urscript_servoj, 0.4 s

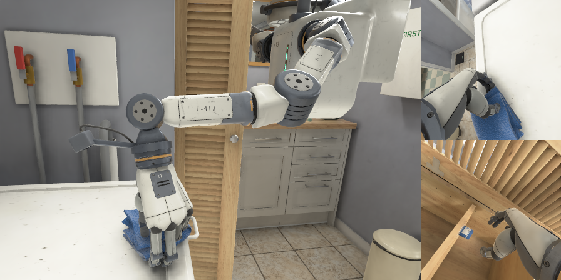R joints -19 121 -48 114 72 69 -75, 399 -345 1170, 99 -3 -12, 3 100 -1, 59, tips 15 10 124, 24 84 126, 6 83 125, -10 40 66, -22 39 59. L joints 50 40 -42 54 38 -95 115, 487 402 965, 11 -28 -95, 38 -88 30, 43, tips 15 -18 124, 24 -76 125, 7 -76 125, -9 -40 66, -21 -39 59. Torso joints 738. Camera 471 789 1256, -19 -95 -26, -98 19 4
servoj([-0.3305, 2.1077, -0.8360, 1.9870, 1.2569, 1.2045, -1.3013]) # right
rq_move(99) # right
set_thumb([0.015, 0.010, 0.124]) # right
set_index([0.024, 0.084, 0.126]) # right
set_middle([0.006, 0.083, 0.125]) # right
set_ring([-0.010, 0.040, 0.066]) # right
set_little([-0.022, 0.039, 0.059]) # right
servoj([0.8644, 0.7052, -0.7403, 0.9394, 0.6630, -1.6569, 2.0060]) # left
rq_move(140) # left
set_thumb([0.015, -0.018, 0.124]) # left
set_index([0.024, -0.076, 0.125]) # left
set_middle([0.007, -0.076, 0.125]) # left
set_ring([-0.009, -0.040, 0.066]) # left
set_little([-0.021, -0.039, 0.059]) # left
set_torso([0.738])

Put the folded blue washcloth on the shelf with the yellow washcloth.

rq_move(98) # right
set_thumb([0.015, 0.009, 0.125]) # right
set_index([0.024, 0.083, 0.126]) # right
set_middle([0.006, 0.084, 0.125]) # right
set_little([-0.021, 0.039, 0.059]) # right
servoj([0.8568, 0.7105, -0.7214, 0.9354, 0.6844, -1.6459, 1.9992]) # left
rq_move(166) # left
set_thumb([0.015, -0.023, 0.124]) # left
set_index([0.024, -0.071, 0.125]) # left
set_middle([0.007, -0.071, 0.125]) # left
set_little([-0.021, -0.039, 0.060]) # left
